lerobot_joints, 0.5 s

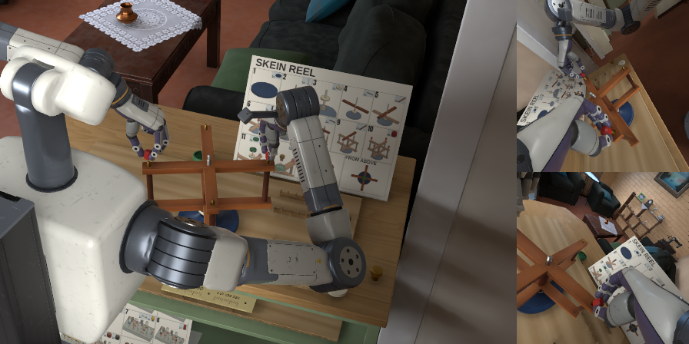R joints 52 38 -27 109 63 -94 6, 555 -185 949, 0 0 -100, 79 61 0, 11, tips 16 34 125, 24 59 126, 7 59 126, -10 42 56, -22 42 51. L joints 120 45 -114 125 100 -40 10, 427 56 948, 0 0 -100, -39 92 0, 10, tips 15 -33 124, 24 -57 126, 6 -59 125, -10 -43 56, -22 -42 51. Torso joints 592. Base. Camera -631 -614 1928, 72 28 -64, 40 -92 6
{"right_j1.pos": 52.1, "right_j2.pos": 37.6, "right_j3.pos": -27.1, "right_j4.pos": 109.2, "right_j5.pos": 62.5, "right_j6.pos": -94.5, "right_j7.pos": 6.4, "right_grip.pos": 11, "right_thumb_x.pos": 15.9, "right_thumb_y.pos": 33.5, "right_thumb_z.pos": 124.6, "right_index_x.pos": 24.2, "right_index_y.pos": 59.3, "right_index_z.pos": 125.7, "right_middle_x.pos": 6.5, "right_middle_y.pos": 59.4, "right_middle_z.pos": 125.6, "right_ring_x.pos": -9.9, "right_ring_y.pos": 42.0, "right_ring_z.pos": 55.9, "right_little_x.pos": -21.8, "right_little_y.pos": 41.9, "right_little_z.pos": 50.8, "left_j1.pos": 120.0, "left_j2.pos": 45.0, "left_j3.pos": -114.2, "left_j4.pos": 125.0, "left_j5.pos": 100.2, "left_j6.pos": -40.2, "left_j7.pos": 9.6, "left_grip.pos": 11, "left_thumb_x.pos": 15.3, "left_thumb_y.pos": -32.9, "left_thumb_z.pos": 124.3, "left_index_x.pos": 24.3, "left_index_y.pos": -57.0, "left_index_z.pos": 125.8, "left_middle_x.pos": 5.9, "left_middle_y.pos": -59.2, "left_middle_z.pos": 125.5, "left_ring_x.pos": -10.1, "left_ring_y.pos": -42.6, "left_ring_z.pos": 55.9, "left_little_x.pos": -22.1, "left_little_y.pos": -41.8, "left_little_z.pos": 51.1, "t1.pos": 592.0, "forward.pos": 0.0, "left.pos": 0.0, "turn_left.pos": 0.0}

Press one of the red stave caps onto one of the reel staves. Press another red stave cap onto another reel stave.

{"right_j1.pos": 51.7, "right_j2.pos": 37.4, "right_j3.pos": -27.3, "right_j4.pos": 109.3, "right_j5.pos": 62.0, "right_j6.pos": -93.9, "right_j7.pos": 6.4, "right_grip.pos": 0, "right_thumb_x.pos": 17.9, "right_thumb_y.pos": 54.5, "right_thumb_z.pos": 117.1, "right_index_x.pos": 22.2, "right_index_y.pos": 48.3, "right_index_z.pos": 121.7, "right_middle_x.pos": 5.5, "right_middle_y.pos": 48.4, "right_middle_z.pos": 120.6, "right_ring_x.pos": -10.0, "right_ring_y.pos": 42.2, "right_ring_z.pos": 55.8, "right_little_x.pos": -21.3, "right_little_y.pos": 41.5, "right_little_z.pos": 51.1, "left_j1.pos": 118.7, "left_j2.pos": 45.8, "left_j3.pos": -114.6, "left_j4.pos": 125.9, "left_j5.pos": 98.6, "left_j6.pos": -38.0, "left_j7.pos": 10.4, "left_grip.pos": 0, "left_thumb_x.pos": 18.3, "left_thumb_y.pos": -54.5, "left_thumb_z.pos": 116.8, "left_index_x.pos": 21.3, "left_index_y.pos": -45.5, "left_index_z.pos": 121.3, "left_middle_x.pos": 5.8, "left_middle_y.pos": -48.2, "left_middle_z.pos": 120.5, "left_ring_x.pos": -10.2, "left_ring_y.pos": -42.8, "left_ring_z.pos": 55.5, "left_little_x.pos": -21.6, "left_little_y.pos": -41.5, "left_little_z.pos": 51.1, "t1.pos": 592.0, "forward.pos": 0.0, "left.pos": 0.2, "turn_left.pos": 0.0}
